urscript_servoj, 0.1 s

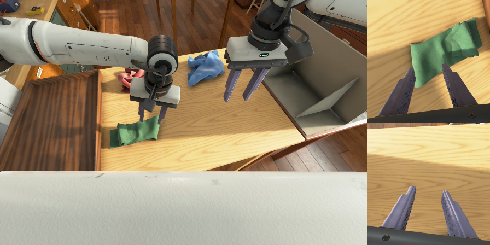R joints 95 41 -86 110 -83 96 -116, 420 -160 178, 0 0 -100, -8 100 0, 49. L joints 92 21 -102 104 -93 95 -97, 401 118 76, 0 29 -96, 1 96 29, 52. Torso joints 354. Base. Head 0 60. Camera 137 0 506, 50 0 -87, 0 -100 0
servoj([1.6655, 0.7206, -1.4948, 1.9146, -1.4553, 1.6784, -2.0187]) # right
rq_move(157) # right
servoj([1.6094, 0.3651, -1.7887, 1.8224, -1.6223, 1.6542, -1.6906]) # left
rq_move(152) # left
set_torso([0.354])
set_base([0.000, 0.000, 0.0000])
set_head([0.0014, 1.0459])

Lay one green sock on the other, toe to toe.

servoj([1.6549, 0.7220, -1.5013, 1.9181, -1.4667, 1.6676, -2.0183]) # right
servoj([1.5942, 0.3219, -1.8143, 1.7915, -1.6415, 1.6435, -1.7009]) # left
set_torso([0.360])
set_base([0.000, 0.000, -0.0001])
